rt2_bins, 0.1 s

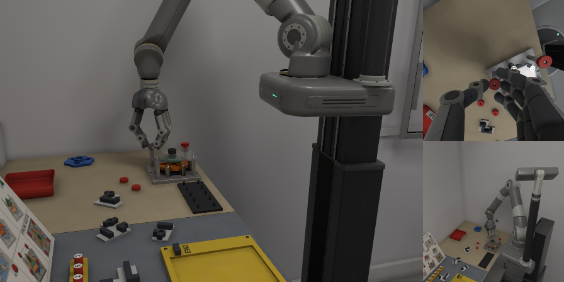R 481 -196 98, 0 0 -100, -93 37 0, 22, tips 0 -21 176, 30 13 176, 0 24 180, -30 13 176. Base. Camera 500 1081 467, -16 -95 -28, -99 16 2

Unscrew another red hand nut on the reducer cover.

0 128 128 128 128 128 86 207 128 127 128 128 129 128 128 129 128 128 129 128 128 128 128
